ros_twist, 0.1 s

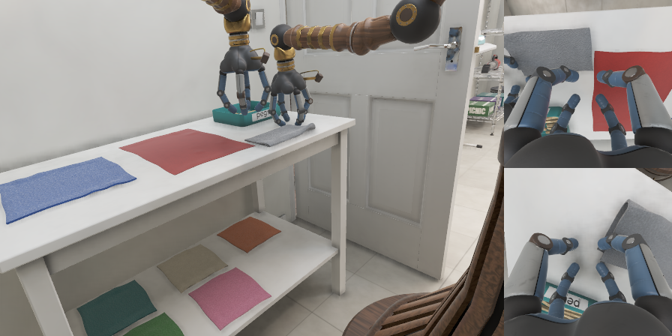R 666 -166 822, 2 -11 -99, 35 93 -10, 57, tips 0 -39 179, 39 0 178, 0 38 179, -40 0 178. L 656 57 913, 0 0 -100, -67 74 0, 54, tips 0 37 179, 37 0 179, 0 -37 179, -37 0 179. Camera -124 718 1107, 71 -60 -36, -67 -74 -9

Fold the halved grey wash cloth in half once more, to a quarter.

right_twist: {linear: {x: -0.005, y: 0.003, z: -0.001}, angular: {x: 0.00, y: -0.03, z: 0.12}}
right_gripper: {position: 0.028}
right_thumb: {thumb_x: 0.000, thumb_y: 0.084, thumb_z: -0.039}
right_index: {index_x: -0.104, index_y: 0.000, index_z: -0.051}
right_middle: {middle_x: 0.000, middle_y: -0.104, middle_z: -0.060}
right_ring: {ring_x: 0.101, ring_y: 0.000, ring_z: -0.049}
left_twist: {linear: {x: 0.000, y: 0.000, z: 0.000}, angular: {x: 0.00, y: 0.00, z: 0.00}}
left_gripper: {position: 0.054}
left_thumb: {thumb_x: 0.000, thumb_y: 0.000, thumb_z: 0.000}
left_index: {index_x: 0.000, index_y: 0.000, index_z: 0.000}
left_middle: {middle_x: 0.000, middle_y: 0.000, middle_z: 0.000}
left_ring: {ring_x: 0.000, ring_y: 0.000, ring_z: 0.000}
